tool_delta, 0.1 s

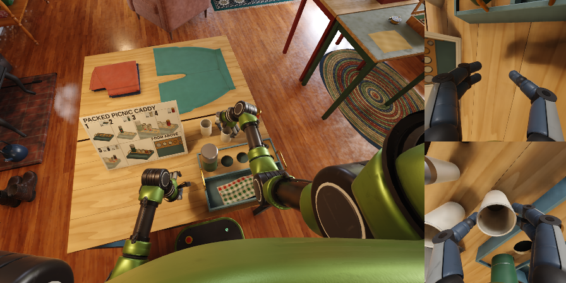R 76 888 521, 0 100 0, 88 0 -48, 51, tips 0 -34 145, 12 35 146, -12 34 147. L -152 885 245, 11 87 49, 25 45 -86, 48, tips 0 33 146, 12 -31 147, -12 -32 147. Base. Camera 1744, 0 89 46, 100 0 0

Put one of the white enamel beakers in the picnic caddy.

R501500491500500500486t500517496i500486498m500486497 L500500500t500500500i500500500m500500500 B500500500
